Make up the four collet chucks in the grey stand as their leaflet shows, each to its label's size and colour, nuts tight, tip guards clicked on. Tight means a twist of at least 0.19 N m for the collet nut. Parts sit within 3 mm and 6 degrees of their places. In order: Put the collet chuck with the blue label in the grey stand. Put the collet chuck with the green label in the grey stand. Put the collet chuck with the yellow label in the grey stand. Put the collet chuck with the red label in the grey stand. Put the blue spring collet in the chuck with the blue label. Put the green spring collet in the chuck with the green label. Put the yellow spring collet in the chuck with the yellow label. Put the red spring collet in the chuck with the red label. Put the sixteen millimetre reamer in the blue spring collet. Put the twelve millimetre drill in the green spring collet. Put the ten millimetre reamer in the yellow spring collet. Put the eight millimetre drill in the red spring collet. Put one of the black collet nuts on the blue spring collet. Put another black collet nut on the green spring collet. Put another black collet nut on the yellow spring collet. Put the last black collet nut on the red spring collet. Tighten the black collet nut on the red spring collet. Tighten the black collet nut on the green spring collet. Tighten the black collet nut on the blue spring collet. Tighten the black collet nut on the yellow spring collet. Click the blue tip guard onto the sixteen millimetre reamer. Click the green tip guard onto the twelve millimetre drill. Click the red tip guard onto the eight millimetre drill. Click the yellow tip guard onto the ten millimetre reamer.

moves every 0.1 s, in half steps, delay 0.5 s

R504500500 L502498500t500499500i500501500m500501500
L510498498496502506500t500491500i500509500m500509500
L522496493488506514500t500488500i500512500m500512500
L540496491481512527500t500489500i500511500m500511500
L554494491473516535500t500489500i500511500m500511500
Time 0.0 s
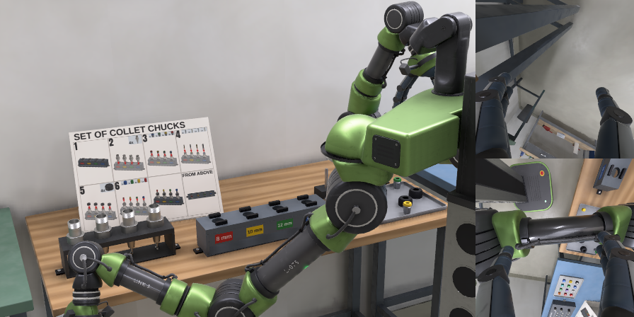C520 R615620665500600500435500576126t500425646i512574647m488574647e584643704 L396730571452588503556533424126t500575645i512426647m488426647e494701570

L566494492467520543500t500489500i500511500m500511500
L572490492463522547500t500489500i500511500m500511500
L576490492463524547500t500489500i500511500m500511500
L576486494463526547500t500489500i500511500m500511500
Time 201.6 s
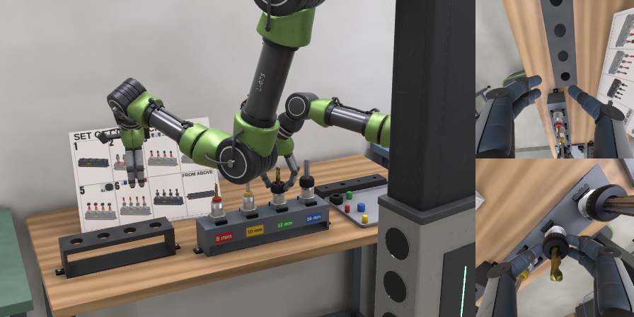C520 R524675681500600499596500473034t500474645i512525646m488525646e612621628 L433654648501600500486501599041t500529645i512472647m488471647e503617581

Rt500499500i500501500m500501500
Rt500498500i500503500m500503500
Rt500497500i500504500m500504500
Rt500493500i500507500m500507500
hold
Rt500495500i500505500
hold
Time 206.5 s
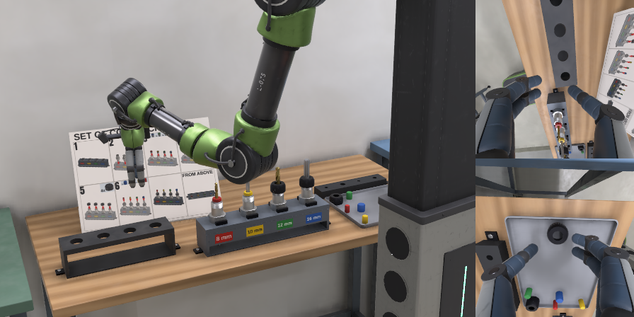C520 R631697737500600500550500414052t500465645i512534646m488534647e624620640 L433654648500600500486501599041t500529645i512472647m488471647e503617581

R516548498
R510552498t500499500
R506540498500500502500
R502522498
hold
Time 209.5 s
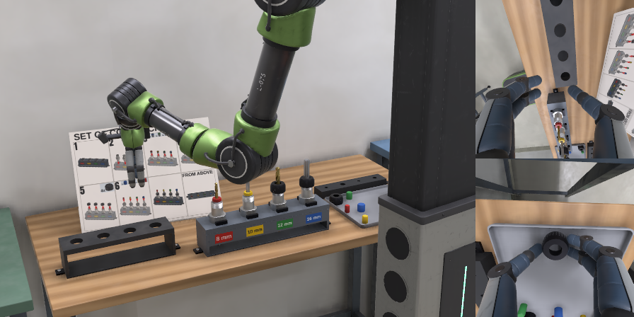C520 R632707737499600500550500414035t500474645i512527646m488526646e625619643 L433654648500600500486501599041t500529645i512472647m488471647e503617581

R500470498500490500500
R494440498500476500500
R476410497500464500500
R454396491500456500500
R428394484500454500500
R409400476500452500500
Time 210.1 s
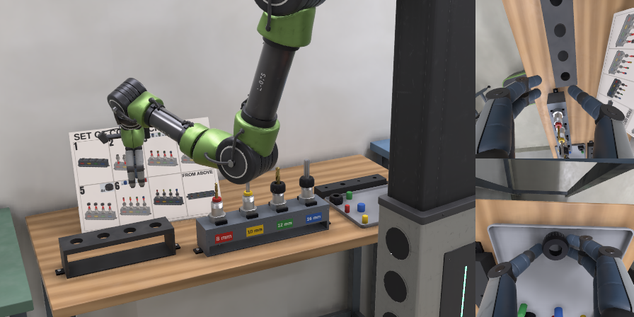C520 R632707737499600500550500414034t500474645i512526646m488525646e625619643 L433654648500600500486501599041t500529645i512472647m488471647e503617581

R395414469498450500500
R389424463498450500500
R385432457498450500500
R383438455500450500500
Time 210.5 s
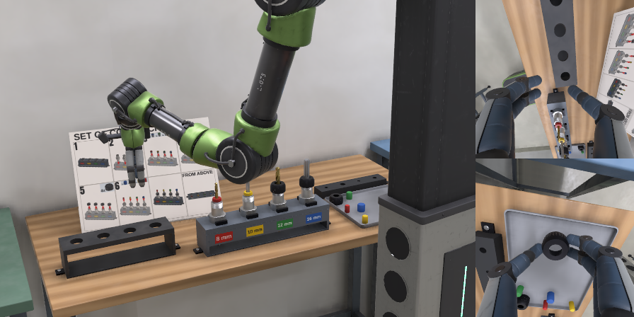C520 R629696737499600500564501423034t500474645i512526646m488525646e625620641 L433654648500600500486501599041t500529645i512472647m488471647e503617581

R381442453500450502500
R379446449500450502500
R377450447498452502500
R377454445498452502500
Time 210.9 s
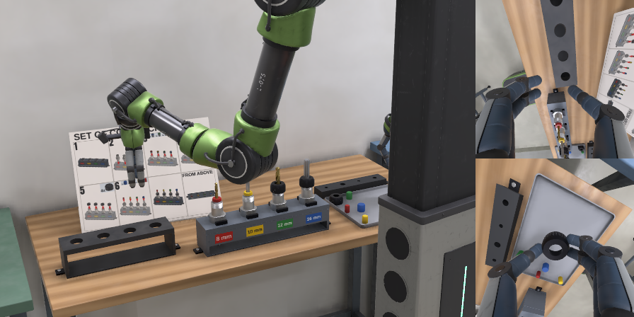C520 R614681733500600500582500443034t500474645i512526646m488525646e622620636 L433654648500600499486501599041t500529645i512472647m488471647e503617581

R377456445498452502500
R378458443500450502500
R378460441500450500500
R378462439500450500500
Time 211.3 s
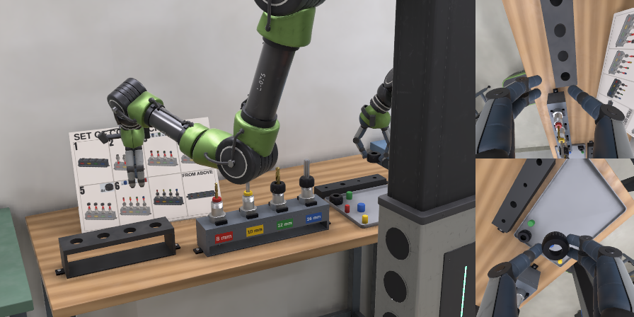C520 R595672725500600501595500468034t500474645i512526646m488525646e620621634 L433654648500600500486501599041t500529645i512472647m488471647e503617581

R378464437498450502500
R378466437498450502500
R378468435498452502500
R380470433500452502500
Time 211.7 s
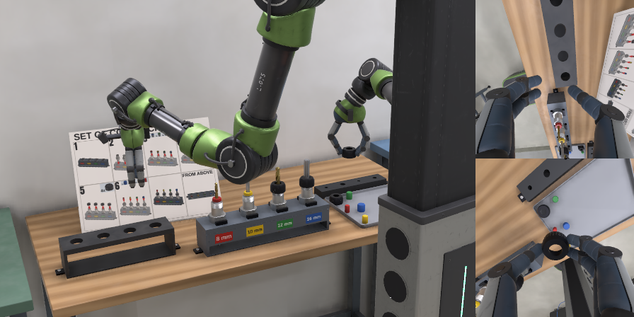C520 R575664717500600500600500494034t500474645i512526646m488525646e617621634 L433654648500600500486501599041t500529645i512472647m488471647e503617581

R380472431500452502500
R382472429500450502500
R382476427498450500500
R384478425498450500500
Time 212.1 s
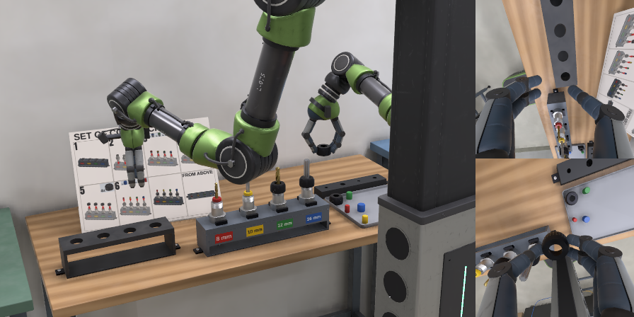C520 R555659707500600500597500522034t500474645i512526646m488524646e613620636 L433654648500600500486501599041t500529645i512472647m488471647e503617581

R384484423498452500500
R388488421500452502500
R394496419500452502500
R406506420500452502500
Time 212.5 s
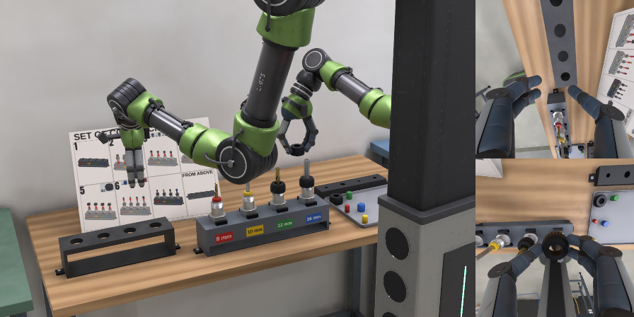C520 R535654696500600501588500548034t500474645i512526646m488524646e606618640 L433654648500600500486501599041t500529645i512472647m488471647e504617581

R430522436500456502500
R457532457498464502500
R481526478498476502500
R496516490
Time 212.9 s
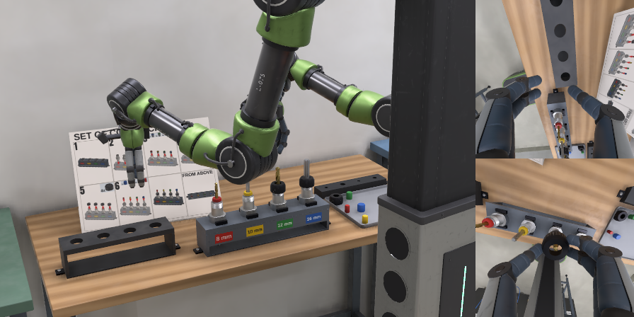C520 R516652684501600500571499570034t500474645i512526646m488524646e594615643 L433654648501600500486501599041t500529645i512472647m488471647e504617581

hold
hold
hold
hold
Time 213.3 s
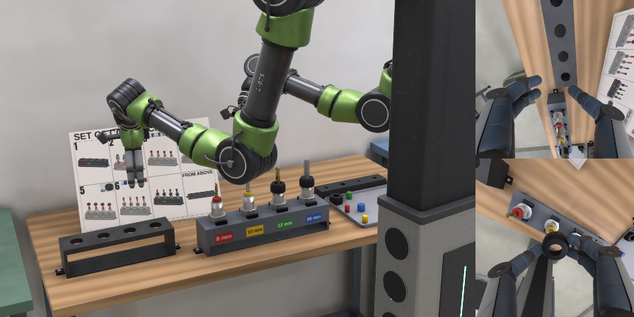C520 R503655673500600500552500586034t500474645i512526646m488524646e586612644 L433654648501600500486500599041t500529645i512472647m488471647e504617581

hold
hold
R504496502
R506496502
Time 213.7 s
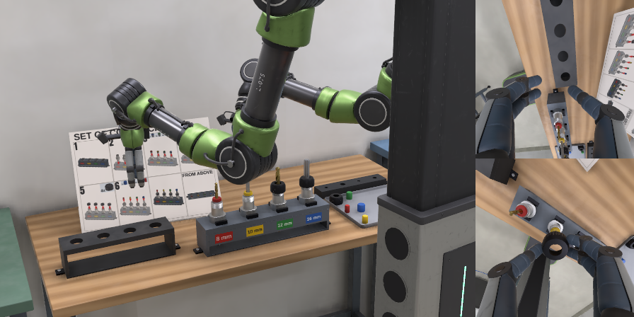C520 R502657672500600500547501588034t500474645i512526646m488524646e585612644 L433654648501600500486500599041t500529645i512472647m488471647e504617581

hold
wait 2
R504504496502494500500
R506512492502486500500
R506526492500474500500
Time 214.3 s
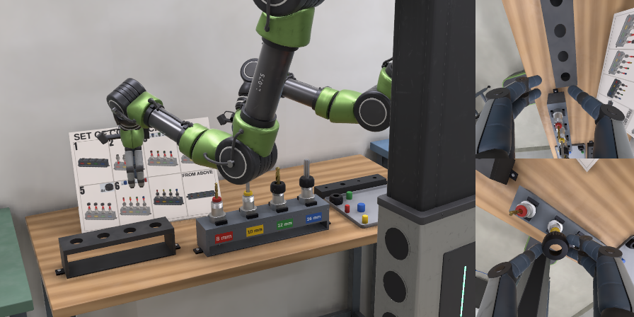C520 R502657672499600500547501588034t500474645i512526646m488524646e585612644 L433654648501600500486500599041t500529645i512472647m488471647e504617581

R506538496500464500500
R504548498500456498500
R504554500500452498500
R504558500500450498500
R504556500500450500500
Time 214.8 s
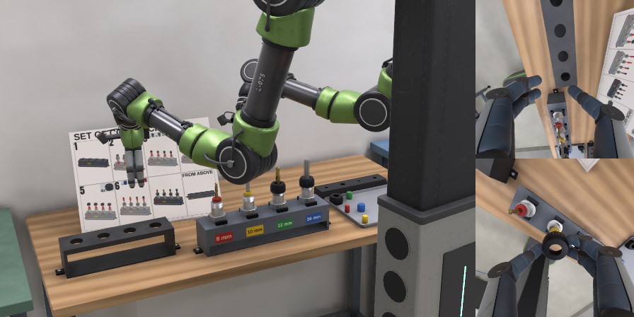C520 R503657672500600500545500590034t500474645i512526646m488524646e585612644 L433654648501600500486500599041t500529645i512472647m488471647e504617581

R504546500500450500500
R504534498500452500500
R504522500500456500500
R504514500500464500500
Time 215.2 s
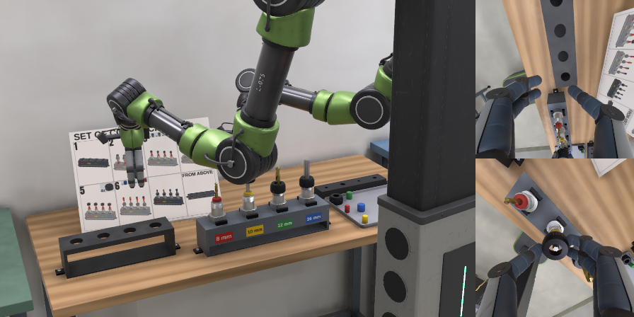C520 R503665671500600500524500597034t500474645i512526646m488524646e582610645 L433654648501600500486500599041t500529645i512472647m488471647e504617581

R504508500500476500500
hold
hold
hold
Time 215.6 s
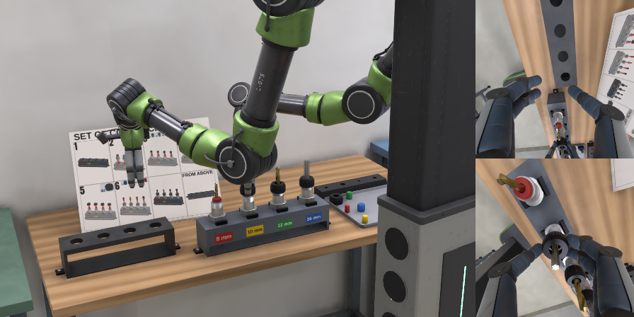C520 R503673671500600500496500600034t500474645i512526646m488524646e577607647 L433654648501600500486500599041t500529645i512472647m488471647e504617581

hold
R500498498502550500500t500512497i500490498m500491498
R498498498502598500500
R498496498500638502500t500512496
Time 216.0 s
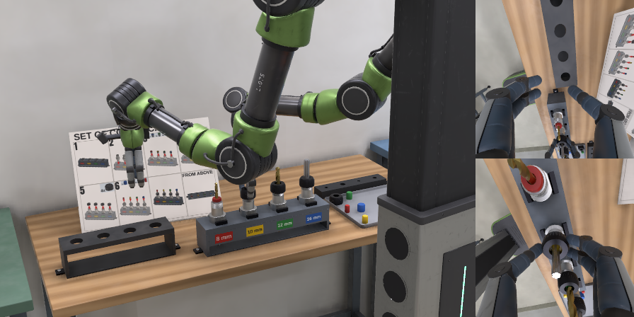C520 R503675671500600500480500598033t500474645i512526646m488524646e574605648 L433654648501600500486500599041t500529645i512472647m488471647e504617581

R500496500500654504500
R502498500498660504500
R502498500498660504500
R502498500500656504500
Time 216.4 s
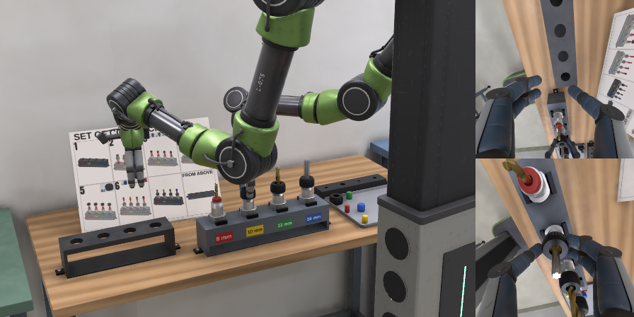C520 R503675671501600501491499600033t500474645i512525646m488524646e575606647 L433654648501600500486500599041t500529645i512472647m488471647e504617581

R500498498500648504500
R500496498500610504500
hold
R500496500502526504500
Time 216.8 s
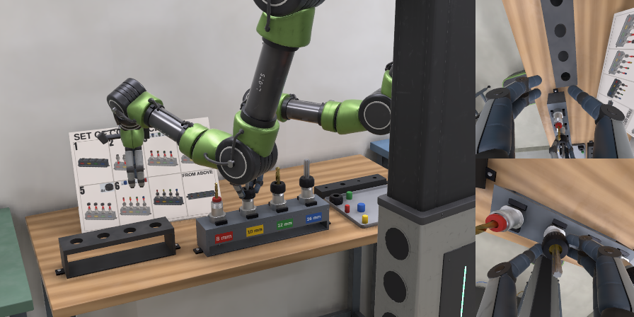C520 R503675672502600500568499573033t500474645i512525647m488524646e587613642 L433654648501600500486500599041t500529645i512472647m488471647e504617581

hold
hold
hold
hold
